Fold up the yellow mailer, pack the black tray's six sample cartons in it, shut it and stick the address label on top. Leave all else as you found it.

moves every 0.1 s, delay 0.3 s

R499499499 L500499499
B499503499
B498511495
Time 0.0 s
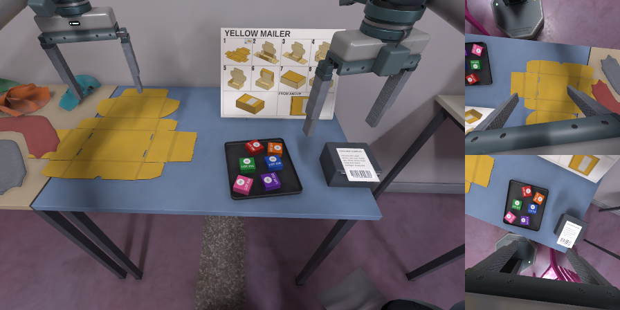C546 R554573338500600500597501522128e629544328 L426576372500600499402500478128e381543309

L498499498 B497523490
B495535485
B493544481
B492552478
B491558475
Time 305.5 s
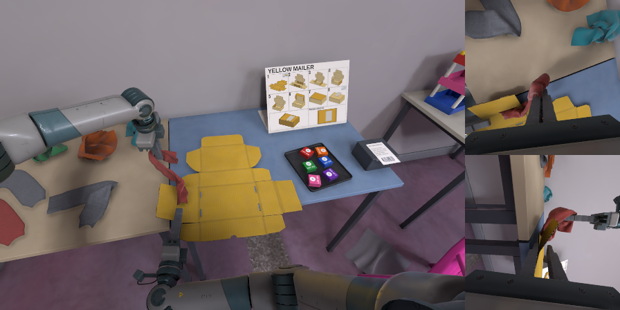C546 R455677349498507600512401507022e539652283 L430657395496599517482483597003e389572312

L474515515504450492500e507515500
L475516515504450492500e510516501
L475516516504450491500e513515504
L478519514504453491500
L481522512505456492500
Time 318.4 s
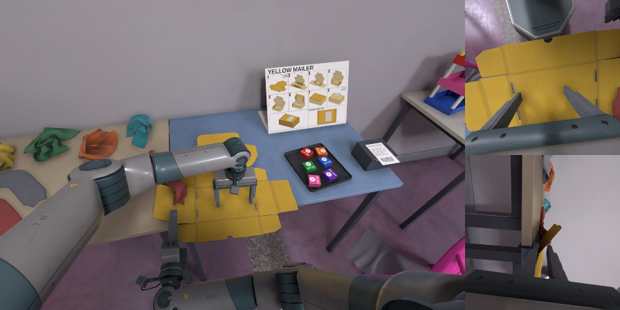C546 R450678349487504599507400505022e540652285 L503684362500600499401500487110e432598319

R506501498498505505500
R505501498498504504500
hold
hold
hold
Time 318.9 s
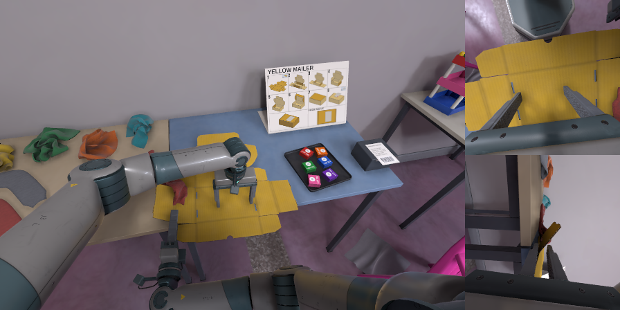C546 R451678349489504599511401505022e539653284 L503684362500600499401500487110e432598319

hold
hold
hold
hold
hold
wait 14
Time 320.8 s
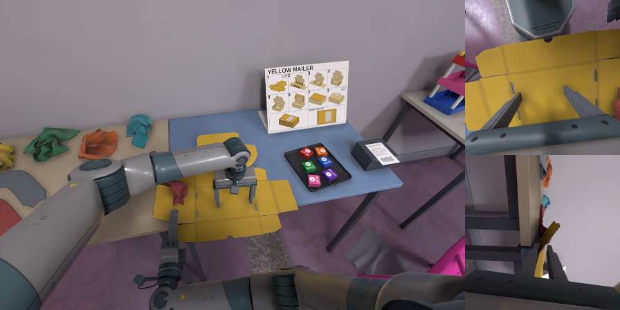C546 R450678349489504599511401505022e539653284 L503684362500600499401500487110e432598319

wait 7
R503501498499503504500
R503500497498503508500
R503500497498502513500
R502500496497502516500
R502501496497502517500
R502500496497502518500e500501496
R502500496497502518500
R502501496497501518500
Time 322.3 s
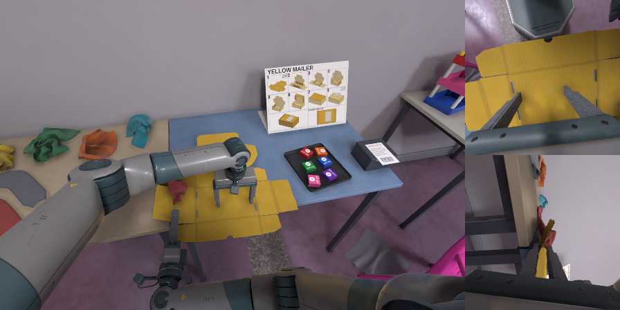C546 R451678349489504599525403507022e540653283 L502684362500600499401500487110e432598319

R501502496498501513500
hold
hold
hold
R500501496498501508500
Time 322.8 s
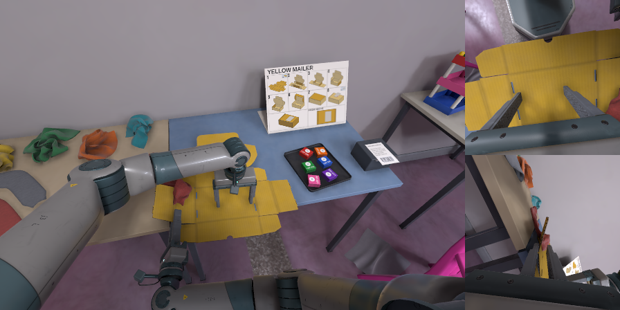C546 R452678349489504599545411508021e541654282 L502684362500600499401500487110e432598319

R500501496497501514500
R501502495497501518500
R500502495497501519500
R500503495497501519500
R500503495497501519500
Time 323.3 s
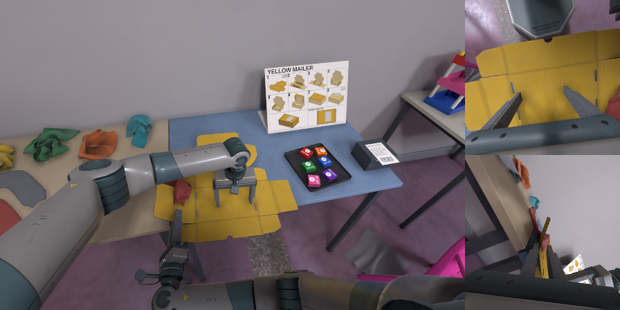C546 R452678349489504599553416509021e541654281 L502684362500600499401500487110e431598319

R499501495497501519500
R501500497497501517500e500500497
R501500499498501512500
hold
hold
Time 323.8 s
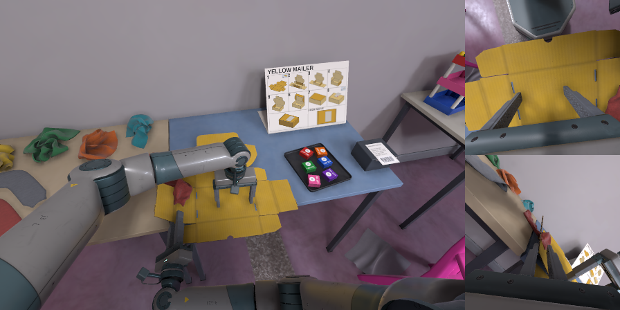C546 R452678348489505599574433511022e542655279 L503684362500600499401500487110e432598319

hold
L498499501
L497489502500500500480
R501499500 L494477503
L491466504501498500500
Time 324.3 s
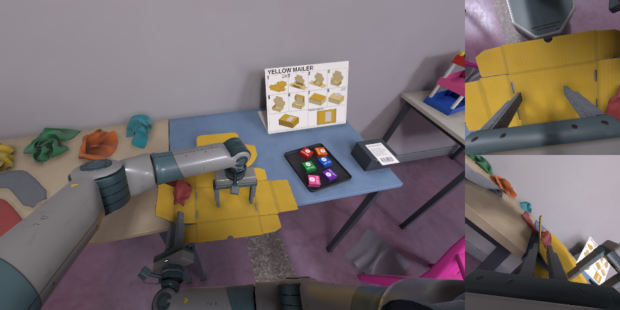C546 R452679347489505599579439512023e542655278 L503684362500600499401500487110e432598319

L476466510501494500500
L461469517502490500500e467481502
R500500499500500500497 L445471524502486500500e459480500
R500500499500500500496 L436470529502484500500e455478497
R500499499500500500515 L432469531502482500500
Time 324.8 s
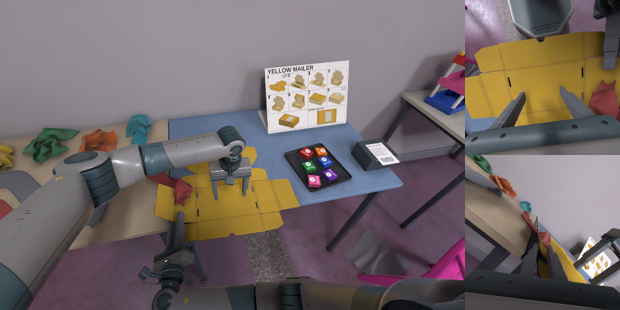C546 R453679347490505599579439512023e542655278 L497673365500600500402500482090e427593320

R500499499501500500503 L430472531502481500490
L429480529502480501500
L425490527502478501500
L424498525502477502500e471495489
L423505523502477502500e474496489
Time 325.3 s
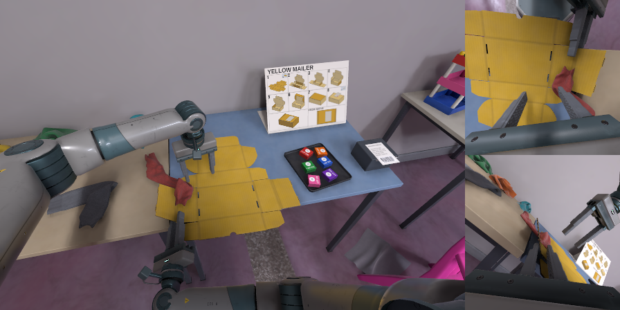C546 R453679347490505599579439511022e542655278 L464660379500600504411501454080e404583317

L427508521502478503500
L433509518501480502500
L449507514501485502500
L464505509501490501500
L482502504501495501500
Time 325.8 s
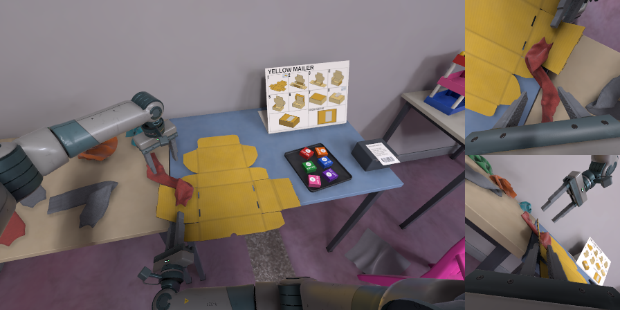C546 R453679347489505599579439511022e542655278 L431662389496600505432501427080e393582312

L493500501
hold
hold
hold
hold
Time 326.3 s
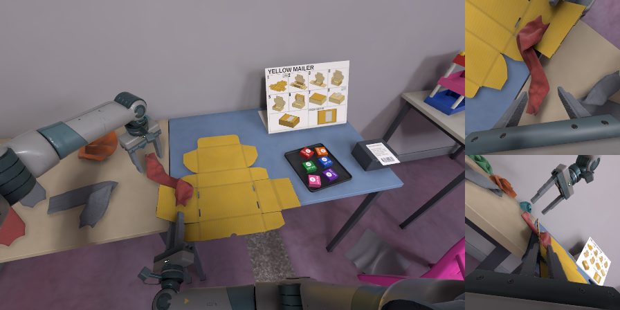C546 R453679347490505599579439511022e542655278 L422663392495600505439501421080e391582311

hold
L502499500
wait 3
L499503501500503500504
L497509503500507500500
L493519508500513500500
L489527512499519500500
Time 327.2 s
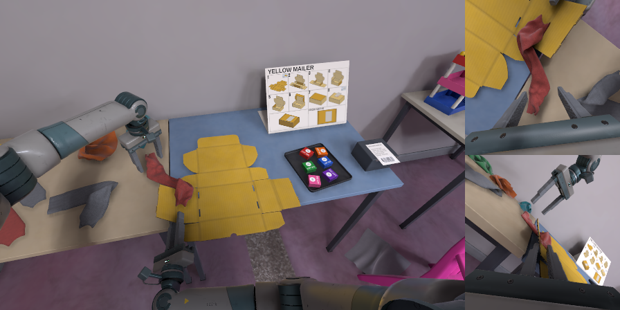C546 R453679347490505599579439511022e542655278 L422663392494600505439501421080e392582311

L487531513499521500500
L488530512500520500500
L493526508501514500500
L496523504501508500500
L499519502
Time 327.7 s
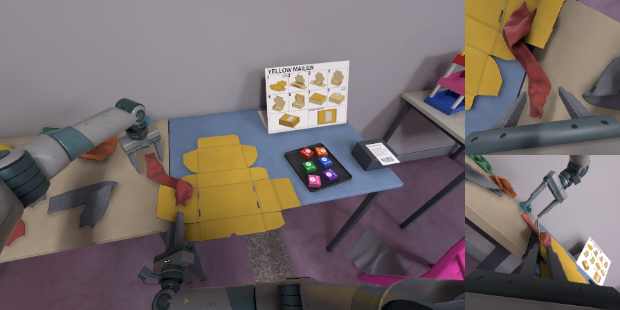C546 R453679347490505599579439511022e542655278 L418672396496600505423500436084e397586313

L500515501
L502511499
L501507498500500500486
hold
hold
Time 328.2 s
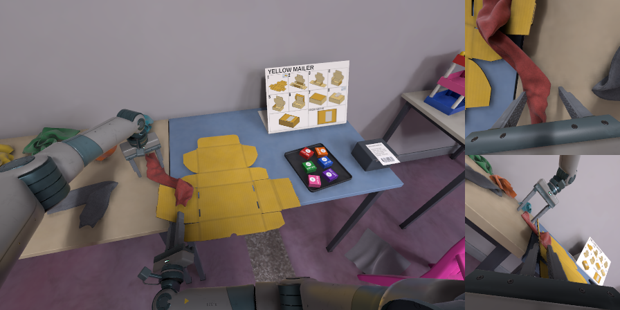C546 R453679347490505599579439511022e542655278 L416683399497600505416501446084e404591314

hold
L499503498499500501485
hold
L499503497500500502490
L499503497500500502490
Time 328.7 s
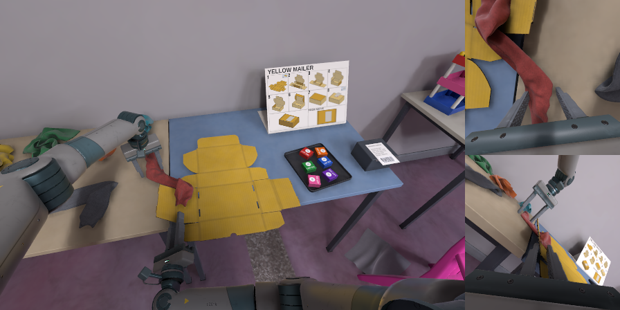C546 R453679347490505599579439511022e542655278 L416684399498600506415502447057e404592314

L499504497500500502494
L499504497499500501500
hold
hold
L499504497499499501490
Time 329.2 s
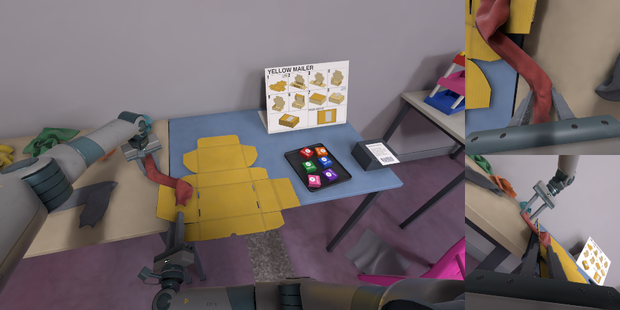C546 R453679347490505599579439511022e542655278 L416684399498600506415502447040e404592314

L499504497499499501490
L498504497499499501495
hold
hold
L499504497500500502500
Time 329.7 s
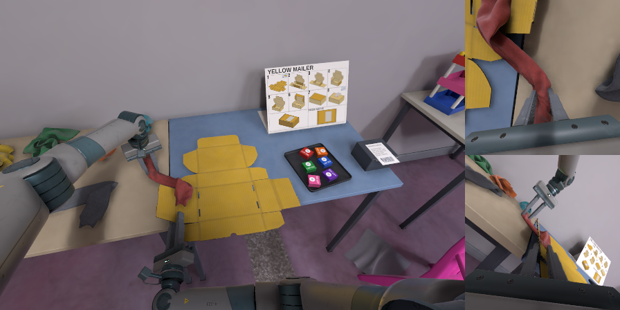C546 R453679347490505599579439511022e542655278 L416684400498600506415502447030e404592314

hold
hold
L499504497499500501490
L498504497499500501490
L498504497499500501494
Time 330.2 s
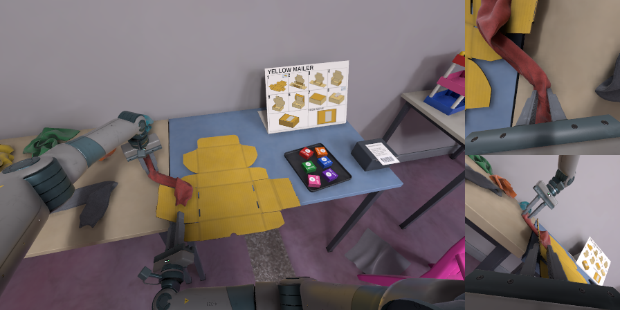C546 R453679347490505599579439511022e542655278 L416684400498600506416501447025e404592314

hold
hold
hold
L499504497500500501495
L499504497500500501495
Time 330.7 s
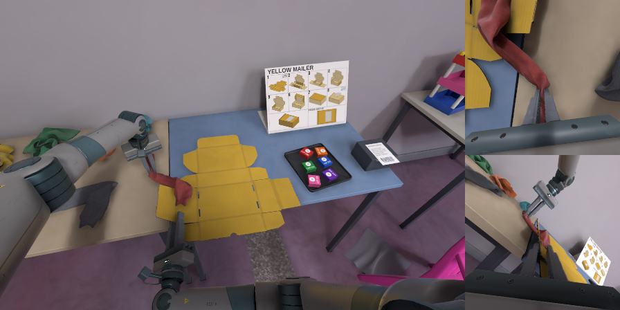C546 R453679347490505599579439511022e542655278 L416684400498600506415501447010e405592315

hold
hold
hold
L499504497500499501490
hold
hold
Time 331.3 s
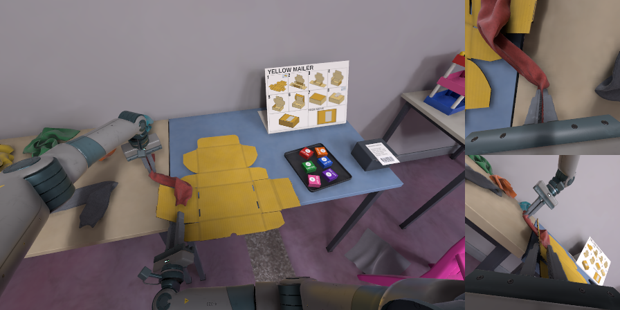C546 R453679347490505599579439511022e542655278 L416684400498600506415501447006e404592314

L499504496499500500500
hold
hold
L499504497
hold
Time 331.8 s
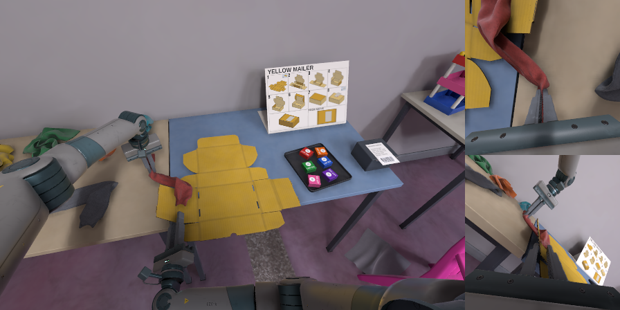C546 R453679347490505599579439511022e542655278 L416684400497600506415501447005e404592314

hold
hold
L500497495500499501500e497496501
L502490494500498501500
L504480494500497500500
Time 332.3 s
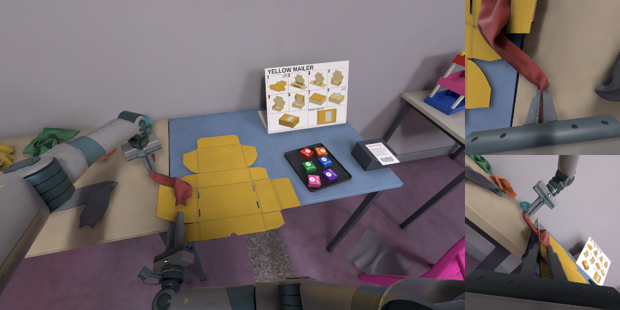C546 R453679347490505599579439511022e542655278 L416684399498600506415501447005e404592314

L507472494501497498500
L509469495504494493500
L510471494508492487500
L511472494513488480500
L512471494518485474500
